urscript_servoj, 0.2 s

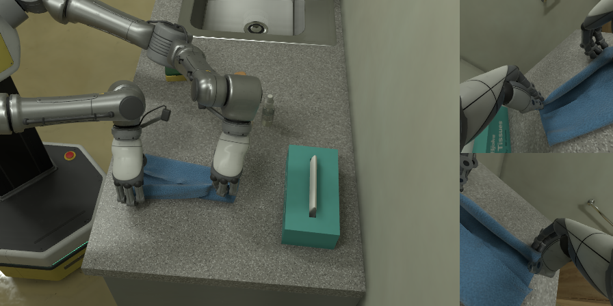R joints 105 4 -89 51 -105 92 -72, 658 153 21, 0 0 -100, 75 -66 0, 30, tips 15 26 134, 25 73 135, 7 71 135, -11 69 132. L joints 62 44 -26 70 78 -82 -27, 793 297 59, 0 0 -100, -61 79 0, 0, tips 17 -42 136, 24 -53 135, 9 -54 136, -11 -52 132. Torso joints 649. Camera 1247 -91 1003, -44 40 -81, 65 76 2
servoj([1.8251, 0.0743, -1.5614, 0.8984, -1.8396, 1.6075, -1.2496]) # right
rq_move(181) # right
set_thumb([0.015, 0.026, 0.134]) # right
set_index([0.025, 0.073, 0.135]) # right
set_middle([0.007, 0.071, 0.135]) # right
set_ring([-0.011, 0.069, 0.132]) # right
servoj([1.0864, 0.7720, -0.4536, 1.2194, 1.3647, -1.4350, -0.4636]) # left
rq_move(255) # left
set_thumb([0.017, -0.042, 0.136]) # left
set_index([0.024, -0.053, 0.135]) # left
set_middle([0.009, -0.054, 0.136]) # left
set_ring([-0.011, -0.052, 0.132]) # left
set_torso([0.649])

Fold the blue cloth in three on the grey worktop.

rq_move(197) # right
set_thumb([0.015, 0.029, 0.134]) # right
set_index([0.025, 0.069, 0.135]) # right
set_middle([0.007, 0.066, 0.135]) # right
set_ring([-0.011, 0.063, 0.132]) # right
set_thumb([0.022, -0.078, 0.119]) # left
set_index([0.020, -0.035, 0.127]) # left
set_middle([0.006, -0.042, 0.130]) # left
